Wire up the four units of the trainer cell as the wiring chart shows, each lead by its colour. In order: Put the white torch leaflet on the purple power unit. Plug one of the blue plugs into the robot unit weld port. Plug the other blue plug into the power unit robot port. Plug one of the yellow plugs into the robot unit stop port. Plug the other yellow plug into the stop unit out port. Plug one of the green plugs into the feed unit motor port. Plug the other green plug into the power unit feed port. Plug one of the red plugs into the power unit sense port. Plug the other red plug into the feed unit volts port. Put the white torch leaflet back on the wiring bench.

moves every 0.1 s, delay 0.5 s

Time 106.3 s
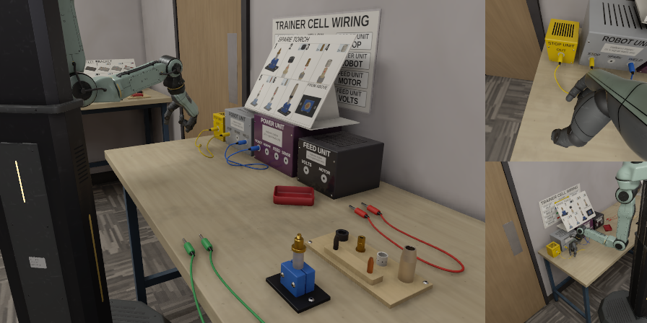C519 R433584614451583526586543527047t519511648i520601649m508552589r487548580e374537528

R485495488504482499500
R485495488504481499500
R484496487504482499500
R485496488504482499500
R485495488503482499500
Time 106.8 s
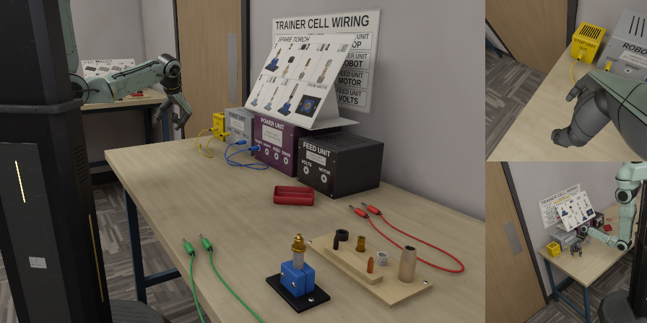C519 R424581606446583512570537561047t519511648i520601649m508552589r487548580e370537524

R484495487503482499500
R484496487504482499500
R485496487504482499500
R485495488504482499500
R484495488504482499500
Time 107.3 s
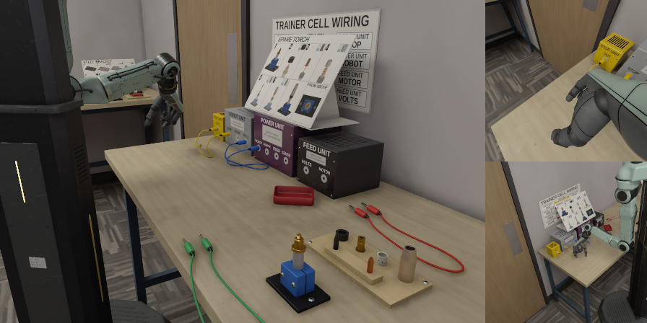C519 R416579598447585499545529584047t519511648i520601649m508552589r487548580e367537522

R485496487504482499500
R485496487504482499500
R486497488504484499500
R489497491503487500500
R494498495501493500500
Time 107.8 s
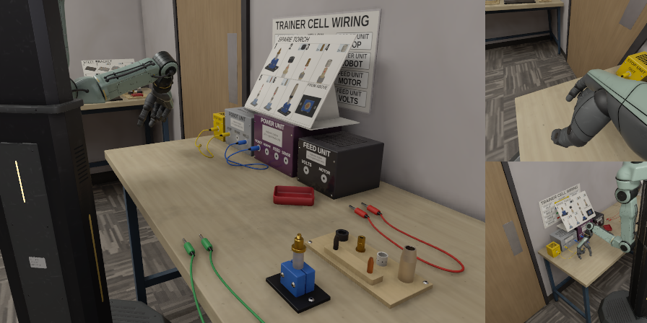C519 R407576591452587488514521597047t519511648i520601649m508552589r487548580e364537520

hold
R500500500500500501500
hold
hold
hold
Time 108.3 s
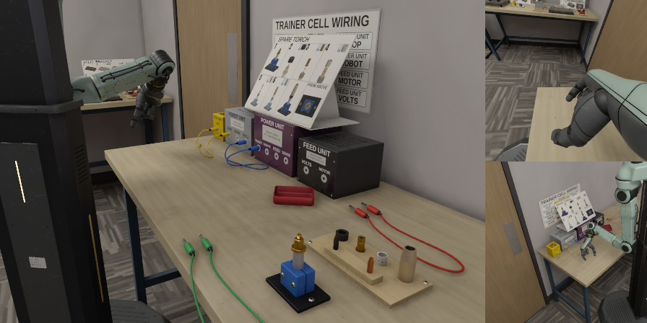C519 R401575584458589482487514598047t519511648i520601649m508552589r487548580e362536519

B497500496
B492500488
B486500479
B479501471
B474501463
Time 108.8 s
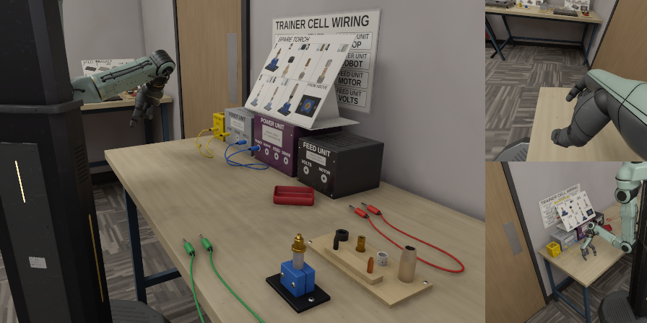C519 R400574584458589481485514598047t519511648i520601649m508552589r487548580e362536519

R501500498 B470501457
R501500499 B465502451
B461502445
B458502442
B455503438
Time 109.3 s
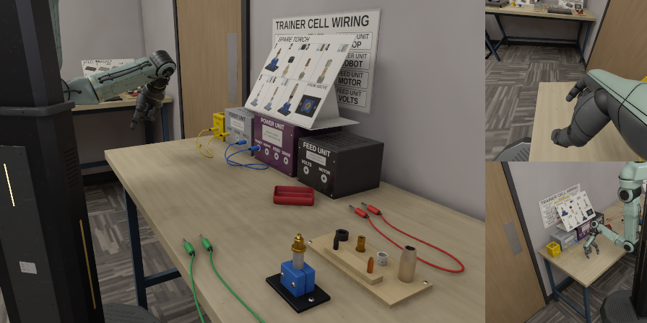C519 R404575574457589484492514599047t519511648i520601649m508552589r487548580e362536514

B453503435
B452503435
B452503434
B453503435
B454503437
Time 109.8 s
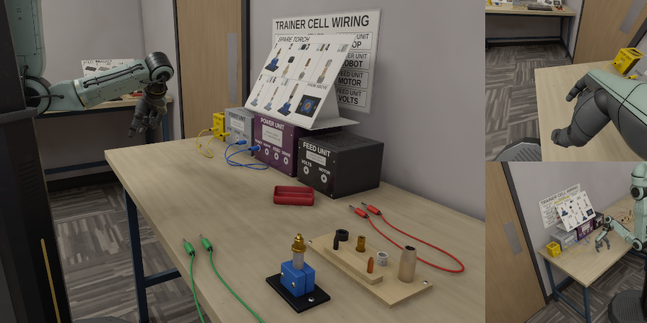C519 R414575542454589494514514598047t519511648i520601649m508552589r487548580e358536491

B455503440
B458503444
B462503449
B466502456
B470502463
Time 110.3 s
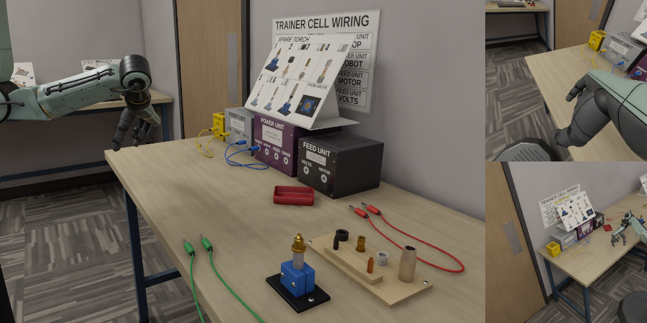C519 R415574507454589505536514592047t519511648i520601649m508552589r487548580e351536473

B475502467
R500500501 B481501475
B486501484
B492501490
B499501494
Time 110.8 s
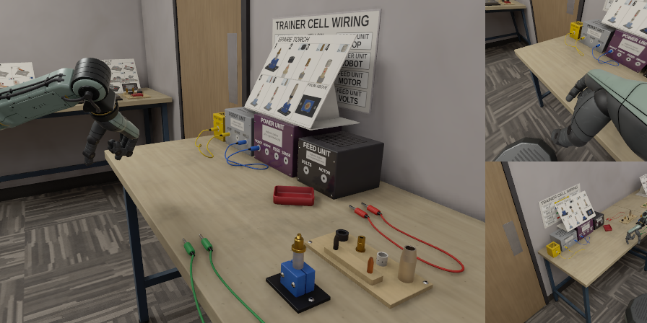C519 R409574477456589514554514583047t519511648i520601649m508552589r487548580e339536456

B506501492
B513501484
B521500474
B528500464
B535499456
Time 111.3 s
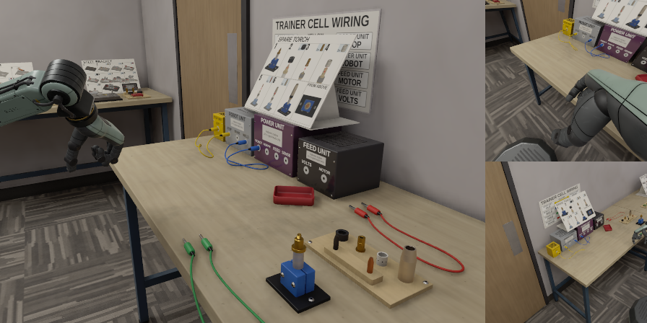C519 R404574466457589517560513579047t519511648i520601649m508552589r487548580e332536449

B541499449
B546498444
B550497439
B554497435
B556496434
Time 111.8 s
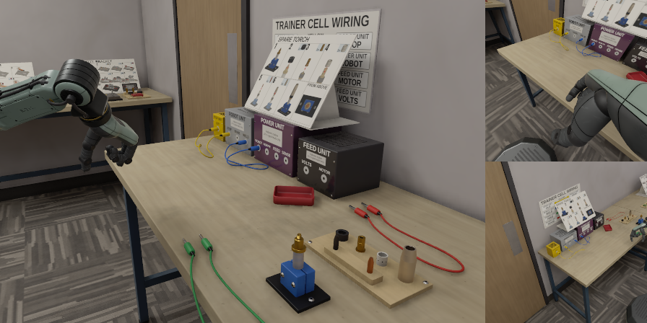C519 R415574466459589520566514574047t519511648i520601649m508552589r487548580e340536454

B557496432
B558496434
R500500499 B558496434
B556496436
B552496441
